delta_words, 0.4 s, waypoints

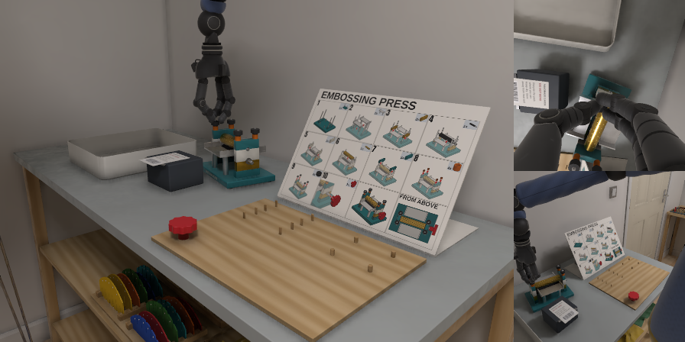R -127 223 1275, 0 100 0, 70 0 72, 0, tips 0 -9 172, 15 3 173, -15 16 178. Base. Camera 389, 0 29 96, 100 0 0

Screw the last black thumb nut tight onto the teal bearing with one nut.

R right 1 tipaway 0 open 35t500479506i500524505m500510500 B500500500
